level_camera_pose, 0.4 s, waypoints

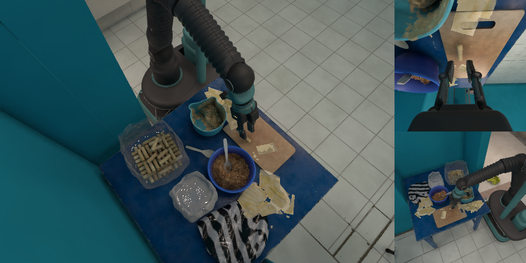R 148 702 309, 22 94 -26, 75 0 66, 27. Camera 764, -3 91 41, 100 4 0
R537676327522594474575500566027

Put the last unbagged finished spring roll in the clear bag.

R538684327522594474576500565027
